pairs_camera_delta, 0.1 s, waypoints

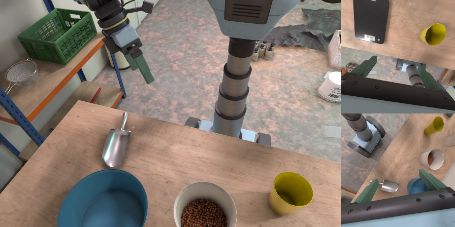R -78 -111 615, 37 73 57, 42 41 -81, 110. L 463 48 497, 6 65 75, -94 -22 27, 110. Camera 684, -7 -65 -75

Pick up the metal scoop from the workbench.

R: position x=-8 y=+14 z=+7 rotation rx=-1.6 ry=+13.2 rz=+3.4 | L: position x=+1 y=+0 z=+0 rotation rx=-0.1 ry=+0.1 rz=-0.1
